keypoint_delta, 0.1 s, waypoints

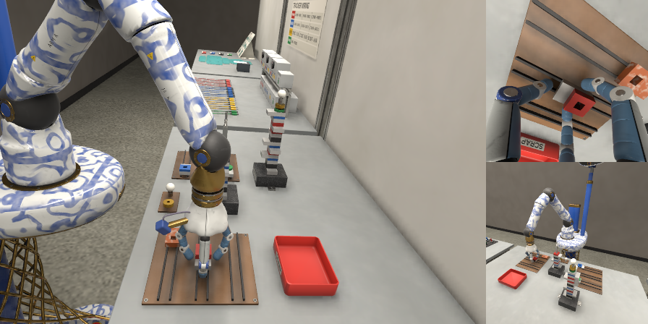R -36 486 520, 0 100 -1, -8 1 100, 50, tips 0 -33 147, 29 16 147, -28 17 146. Base. Camera 513, 4 43 90, 99 -10 0

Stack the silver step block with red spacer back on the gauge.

R498500499500501519502500484t500511500i490495500m509495500 B501500500
